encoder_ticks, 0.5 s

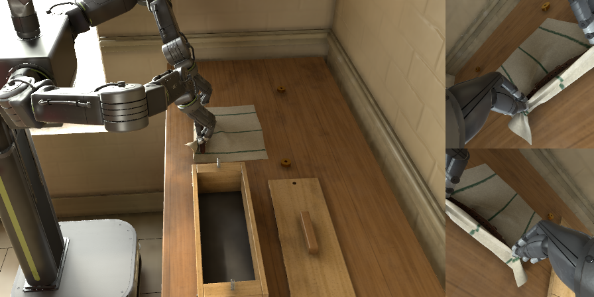R joints 108 34 -116 113 72 -66 84, 493 -93 55, -22 0 -98, 98 -1 -22, 0, tips 12 36 105, 18 43 106, 2 40 106, -11 38 102, -23 39 92. L joints 108 31 -117 112 72 -64 86, 493 73 49, -21 0 -98, -98 1 21, 0, tips 13 -31 105, 18 -42 106, 4 -40 106, -11 -38 103, -23 -40 91. Torso joints 654. Base. Camera 474 -1210 893, 6 78 -62, 100 -8 0
3275,2439,731,3334,2865,1301,3007,0,12,36,105,18,43,106,2,40,106,-11,38,102,-23,39,92,3279,2395,713,3319,2866,1323,3032,0,13,-31,105,18,-42,106,4,-40,106,-11,-38,103,-23,-40,91,654,0,0,2048

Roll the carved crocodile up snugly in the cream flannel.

3241,2410,747,3212,2973,1308,2883,0,17,67,90,16,26,97,4,32,101,-11,38,102,-23,39,92,3252,2368,734,3202,2984,1319,2903,0,14,-46,100,17,-36,104,4,-35,104,-11,-38,103,-23,-40,91,654,0,0,2048
